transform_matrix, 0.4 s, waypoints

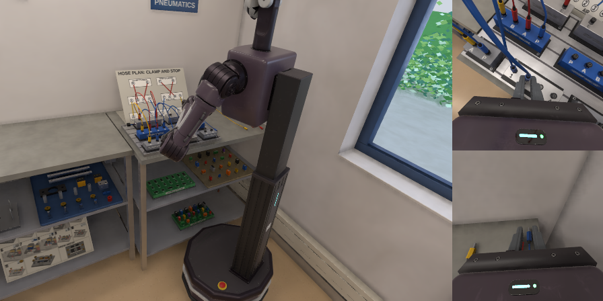R 607 -692 891, 77 -27 -57, -34 -94 0, 20. L 390 35 922, 57 9 -82, 16 -99 0, 11. Base. Camera -458 1032 1612, 43 -75 -51, -82 -56 14
right matrix: 0.538 -0.337 0.772 0.607 -0.195 -0.942 -0.275 -0.692 0.820 -0.003 -0.573 0.891; gripper: 0.020
left matrix: 0.810 0.155 0.566 0.390 0.126 -0.988 0.090 0.035 0.573 -0.002 -0.819 0.922; gripper: 0.011
base: 0.000 0.000 0.000

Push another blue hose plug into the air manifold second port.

right matrix: 0.539 -0.337 0.772 0.608 -0.195 -0.942 -0.275 -0.692 0.820 -0.003 -0.573 0.891
left matrix: 0.808 0.156 0.569 0.391 0.127 -0.988 0.091 0.034 0.576 -0.001 -0.818 0.921; gripper: 0.000
